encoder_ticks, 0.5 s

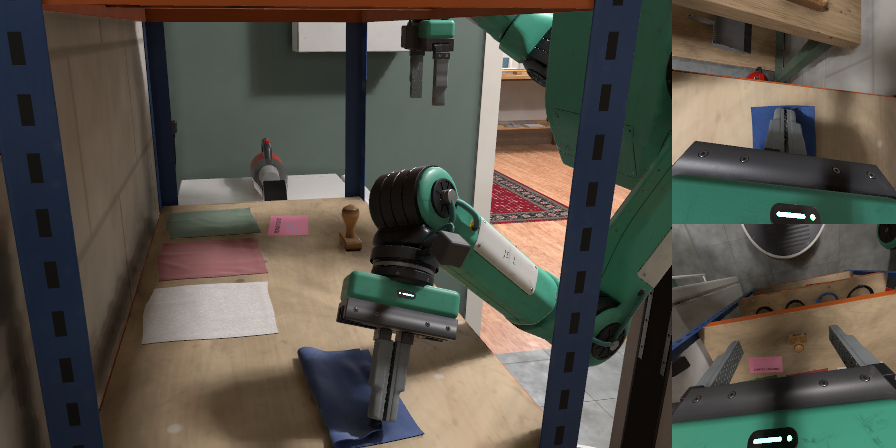R joints 129 29 -106 121 -58 78 -97, 418 -70 261, 0 0 -100, 0 100 0, 110. L joints 30 0 16 100 -33 -100 -123, 632 464 25, 27 51 -82, 96 -13 24, 2. Torso joints 706. Camera 767 940 367, -18 -94 -31, -98 18 0
3519,2380,836,3420,1385,2931,943,110,2392,2051,2230,3184,1675,911,644,2,706

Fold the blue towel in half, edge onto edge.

3519,2380,836,3420,1385,2931,943,110,2391,2049,2230,3185,1673,911,647,22,706
